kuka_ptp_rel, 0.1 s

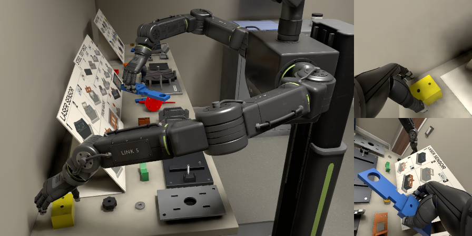R joints 107 65 -103 111 101 -53 -6, 502 -209 183, 0 0 -100, 64 77 0, 44, tips 11 11 105, 17 67 105, 2 67 105, -11 67 102, -23 62 91. L joints 92 34 -114 57 95 -33 37, 717 240 66, 3 -26 -97, -99 -10 0, 67, tips 13 -2 106, 17 -80 106, 3 -81 106, -10 -81 102, -23 -81 89. Torso joints 680. Base. Camera 509 919 644, -12 -88 -47, -99 13 0

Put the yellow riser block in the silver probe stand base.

R: GRIP(29.2)
L: PTP_REL {A1 -0.77, A2 -0.42, A3 0.39, A4 -0.88, A5 0.35, A6 0.05, A7 -0.76}
L: GRIP(68.7)
L: SET_thumb({thumb_x 0.2, thumb_y 4.6, thumb_z -0.5})
L: SET_index({index_x 0.0, index_y -2.6, index_z -0.5})
